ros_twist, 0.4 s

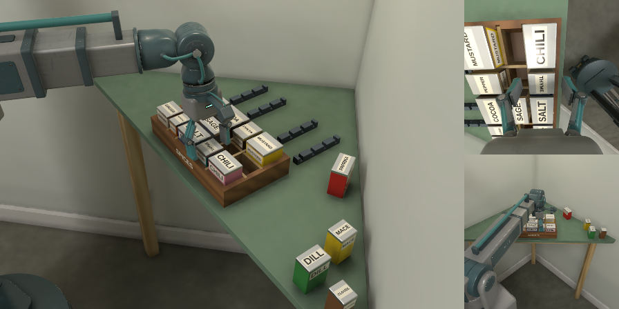R 629 182 78, 11 -10 -99, -72 -70 -1, 72. Camera 782 -543 711, -11 74 -66, 99 14 0

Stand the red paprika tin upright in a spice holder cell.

twist: {linear: {x: 0.017, y: 0.003, z: 0.073}, angular: {x: -0.01, y: 0.00, z: 0.02}}
gripper: {position: 0.072}
